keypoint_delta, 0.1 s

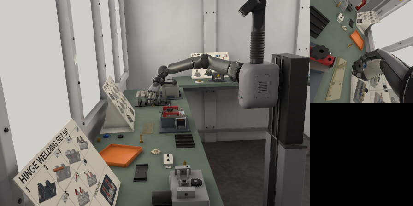R -28 401 1549, -18 98 -7, -46 -15 -88, 24, tips 13 21 104, 19 58 105, 4 56 105, -9 36 47. Base. Camera 1403, -1 25 97, 100 5 0

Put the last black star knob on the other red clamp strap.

R511498515495498491519505513t504534483i498478492m500484493r500500500 B500500500
